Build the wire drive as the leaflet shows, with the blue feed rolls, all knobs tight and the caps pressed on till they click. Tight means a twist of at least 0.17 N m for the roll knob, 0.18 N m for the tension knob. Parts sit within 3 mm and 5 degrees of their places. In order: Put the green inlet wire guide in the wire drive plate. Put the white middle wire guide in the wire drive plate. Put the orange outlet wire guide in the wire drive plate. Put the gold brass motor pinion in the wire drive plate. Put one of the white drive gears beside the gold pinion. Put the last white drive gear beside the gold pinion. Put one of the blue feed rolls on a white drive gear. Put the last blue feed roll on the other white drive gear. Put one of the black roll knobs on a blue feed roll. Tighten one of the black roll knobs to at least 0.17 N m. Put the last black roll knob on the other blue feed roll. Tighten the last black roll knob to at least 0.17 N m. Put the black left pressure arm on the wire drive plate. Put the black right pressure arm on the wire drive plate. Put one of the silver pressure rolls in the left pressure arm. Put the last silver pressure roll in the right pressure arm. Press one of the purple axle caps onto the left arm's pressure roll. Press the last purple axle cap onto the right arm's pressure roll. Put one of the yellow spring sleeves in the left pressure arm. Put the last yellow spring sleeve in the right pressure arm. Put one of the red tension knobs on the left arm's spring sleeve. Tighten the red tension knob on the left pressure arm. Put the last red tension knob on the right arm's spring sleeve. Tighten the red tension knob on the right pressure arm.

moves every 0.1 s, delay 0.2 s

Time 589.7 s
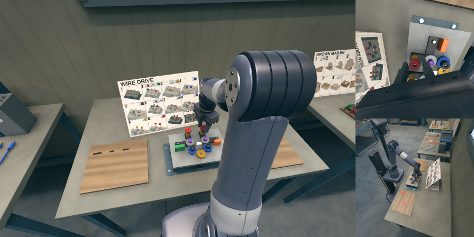C546 R530640372500600500573500432036e531533302 E490546

R501500499500445500500
R500500500500445500500
R500500500500445500500
R500500500500444500500
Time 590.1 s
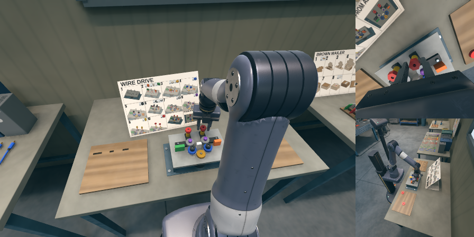C546 R530640372500600500600500508036e531533302 E490546

R501500499500444500500
R500500499500444500500
R500500500500444500500
R500499500500444500500
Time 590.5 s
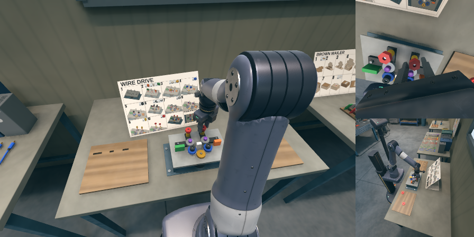C546 R530640372500600500561500580036e531533302 E490546

R501499499500444500500
R501499499500444500500
R500499499500445500500
R500499499500444500500
